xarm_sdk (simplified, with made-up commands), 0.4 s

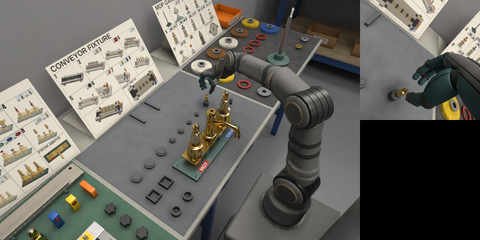R 490 -196 88, 1 0 -100, 96 -29 0, 24, tips 13 21 104, 20 57 105, 5 57 105. Base. Camera 85 541 779, 41 -56 -72, -81 -59 -1
arm.set_servo_cartesian([489.8, -196.1, 87.8, 179.7, -0.2, 73.2])
arm.set_gripper_position(249)
arm.move_thumb(12.5, 21.2, 104.2)
arm.move_index(20.2, 57.4, 105.2)
arm.move_middle(5.2, 57.5, 105.1)
base.move(0.0, 0.0, 0.0)

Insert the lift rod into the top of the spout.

arm.set_servo_cartesian([490.1, -196.8, 83.7, 179.9, -0.1, 73.0])
arm.set_gripper_position(253)
arm.move_thumb(12.7, 20.9, 104.2)
arm.move_index(20.3, 57.2, 105.3)
arm.move_middle(5.1, 57.2, 105.2)
base.move(0.1, 0.0, 0.0)
